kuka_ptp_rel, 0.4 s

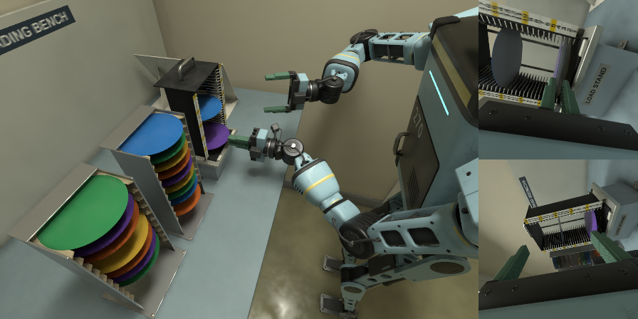R joints 75 55 -87 131 -27 -55 5, 505 -141 260, 93 37 0, 0 -1 -100, 110. L joints 34 -8 -42 81 -67 -45 -19, 599 -22 139, 100 0 0, 0 0 -100, 11. Torso joints 500. Base. Camera 361 543 694, 24 -64 -73, -95 -31 -4

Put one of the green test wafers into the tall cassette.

L: PTP_REL {A1 1.97, A2 -0.63, A3 0.59, A4 -3.10, A5 -0.27, A6 0.85, A7 1.37}
L: GRIP(6.0)
